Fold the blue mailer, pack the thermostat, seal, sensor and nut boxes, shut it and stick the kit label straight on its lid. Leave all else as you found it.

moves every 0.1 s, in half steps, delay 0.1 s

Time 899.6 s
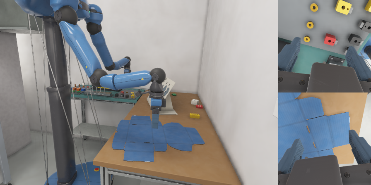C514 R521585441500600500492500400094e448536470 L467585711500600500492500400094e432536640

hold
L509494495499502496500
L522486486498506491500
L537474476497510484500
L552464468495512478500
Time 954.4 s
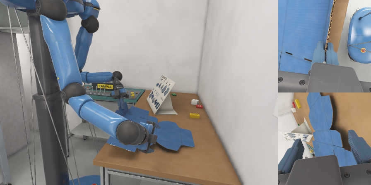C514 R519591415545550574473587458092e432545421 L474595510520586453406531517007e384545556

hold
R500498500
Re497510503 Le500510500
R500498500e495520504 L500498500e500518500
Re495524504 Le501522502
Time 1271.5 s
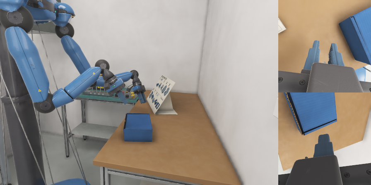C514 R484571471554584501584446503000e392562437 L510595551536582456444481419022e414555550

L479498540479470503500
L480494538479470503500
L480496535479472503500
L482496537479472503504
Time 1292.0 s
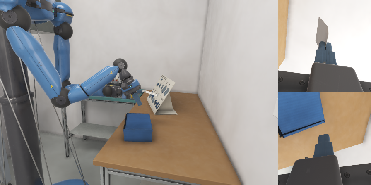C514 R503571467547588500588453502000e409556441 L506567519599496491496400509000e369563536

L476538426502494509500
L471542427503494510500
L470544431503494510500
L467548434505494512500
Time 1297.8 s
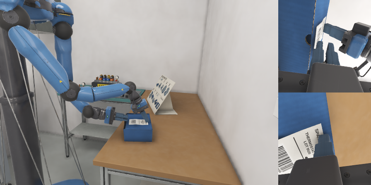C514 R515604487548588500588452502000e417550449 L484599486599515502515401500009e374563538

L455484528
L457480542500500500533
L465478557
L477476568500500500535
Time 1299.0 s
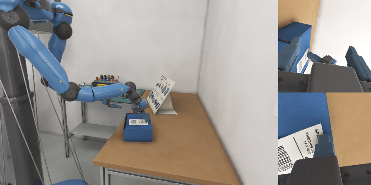C514 R515604487548588500588452502000e417550449 L474584529599516502516401500094e340555544

L507496515
L504500505500498500500
hold
hold
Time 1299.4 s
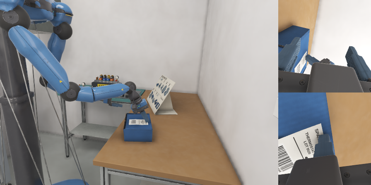C514 R515604487548588500588452502000e417550449 L475583531599515502515401500094e340556540

L504500502
hold
hold
R499504498
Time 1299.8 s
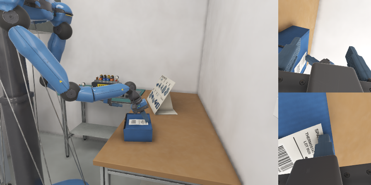C514 R515604487548588500588452502000e417550449 L475583531599515502515401500094e340556540

R494494500
R477492498
R460494500
R467504499
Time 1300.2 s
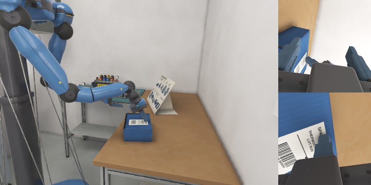C514 R512603487547588500588453502000e415552449 L476583532599516502516401500094e340556540

R486512499
R497512500
hold
R502500499
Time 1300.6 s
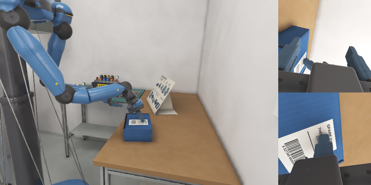C514 R509604487548588500588452502000e412554448 L475583531599515502515401500094e340556540

R499492498
R486492499
R474496501
R477508501
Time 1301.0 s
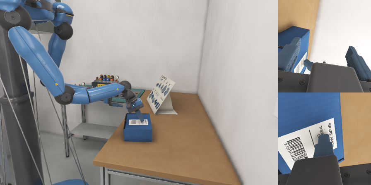C514 R507603487547588500588453502000e410554447 L475583531599516502516401500094e340556540

R487516500
R497514500
R497508500
R497500500
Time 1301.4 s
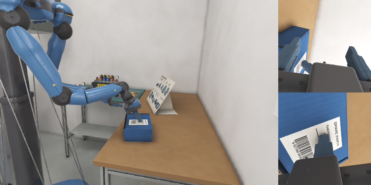C514 R505604487548588500588452502000e408555446 L475583531599515502515401500094e340556540

R494492500
R483490499
R473494499
R479506500
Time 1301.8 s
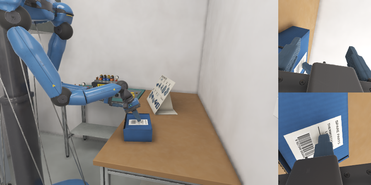C514 R502603487547588500588453502000e407556446 L475583531599516502516401500094e340556540

R489514499
R496514501
hold
hold
R500500500
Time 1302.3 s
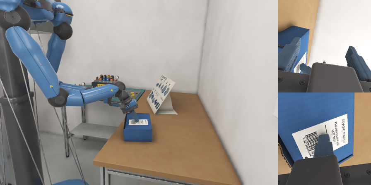C514 R500604487547588500588453502000e404557445 L475583531599515502515401500094e340556540

R496492498
R486490496
R476496497
R482510497
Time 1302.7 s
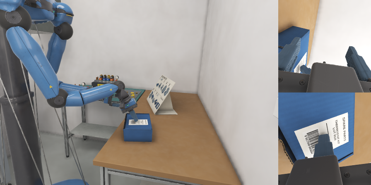C514 R498603486547588500588453502000e403558444 L475583532599516502516401500094e340556540

R492518499
R498514501
R498510501
R497502503
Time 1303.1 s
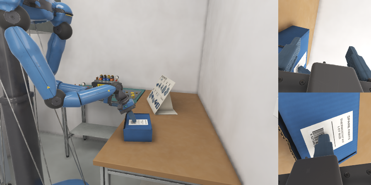C514 R496604486548588500588452502000e401558443 L475583531599515502515401500094e340555540

R494492502
R483490502
R476492500
R477506498
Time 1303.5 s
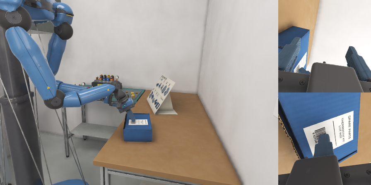C514 R494603486547588500588453502000e400559443 L476583532599516502516401500094e340556540

R487516498
R496516498
hold
hold
R500496500
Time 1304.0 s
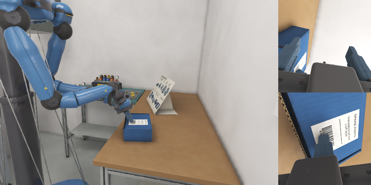C514 R491605486548588500588452502000e397560442 L475583531599515502515401500094e340556540

R500482500501500502518
R499456496500500497500 L500500500
R492436488500500494538
R486430478499500493500
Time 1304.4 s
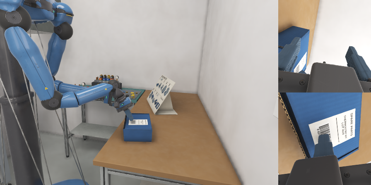C514 R492600486548588501588452502000e397560442 L475583531599516502516401500094e340556540

R484432469499500493540
R483436462500500494539
R483440459500500497540
R482444458500500497527
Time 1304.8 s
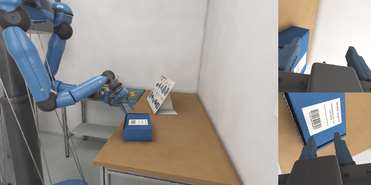C514 R488585479552585501585448502045e393561439 L475583531599515502515401500094e340556540

R481446456499500496527
R482446455499500496500
R481448456500500497508
R484458463500500497500
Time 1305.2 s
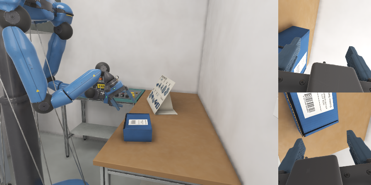C514 R484572470555584501584445502086e390562436 L475583531599516502516401500094e340556540

R491472474
R497486487
hold
R500500500
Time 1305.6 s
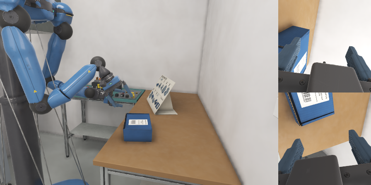C514 R481566464556583502583444502094e389562434 L475583531599515502516401500094e340556540

hold
hold
hold
hold
